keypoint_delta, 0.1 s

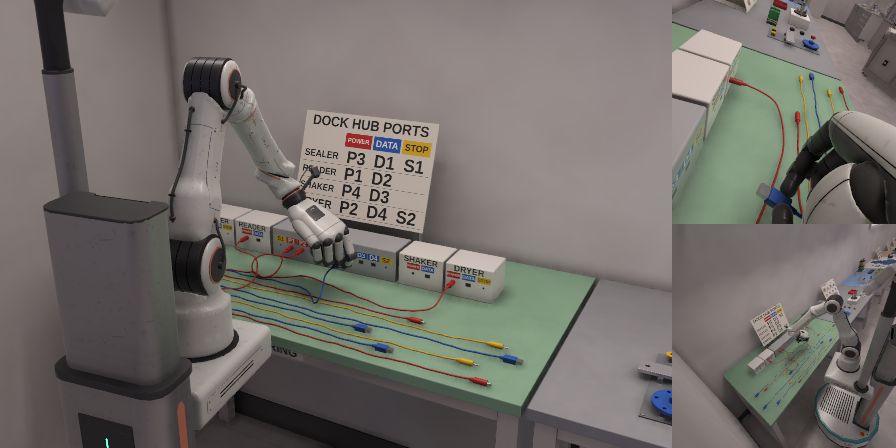R -5 760 1738, 18 97 15, 69 -1 -72, 1, tips 25 51 154, 26 82 156, 9 64 89, -15 61 80, -31 59 72. Base. Camera 831, 0 35 94, 100 1 0

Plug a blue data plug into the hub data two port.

R490513505497499507494499517t504523487i505478486m500500501r500500500l501499500 B500500500
